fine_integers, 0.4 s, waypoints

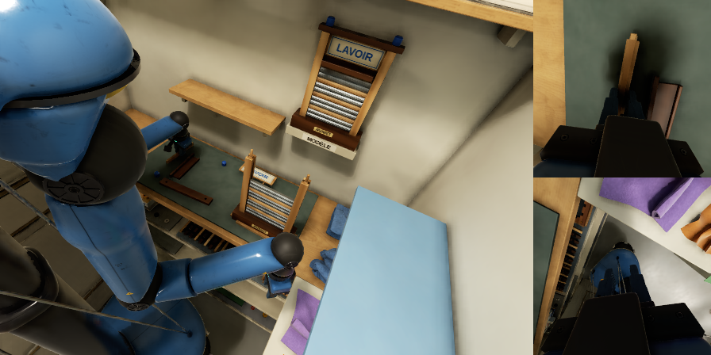R 321 -385 981, 0 0 -100, -58 -82 0, 26. L 506 348 907, 11 29 -95, 24 -94 -26, 16. Base. Camera 39 -481 1696, 59 40 -70, 67 -73 15
32069,-38482,98130,-29932,9491,57,2629,50578,34799,90713,-28351,-3248,-2120,1618,0,0,0

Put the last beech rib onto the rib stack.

32029,-38521,98132,-29927,9489,49,2629,51138,23030,101619,-29009,3112,-4008,38,7,4,0
